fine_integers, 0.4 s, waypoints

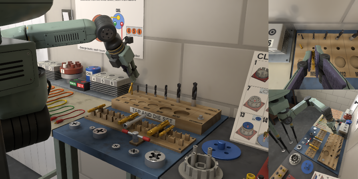R 790 143 138, 62 1 -79, 1 -100 -1, 7. Base. Camera -40 -521 416, 75 59 -30, 62 -78 1
78998,14312,13805,-29604,-150,-10249,662,0,0,0

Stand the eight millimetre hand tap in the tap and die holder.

82661,14410,13140,-27532,-169,-14949,0,-4,2,3
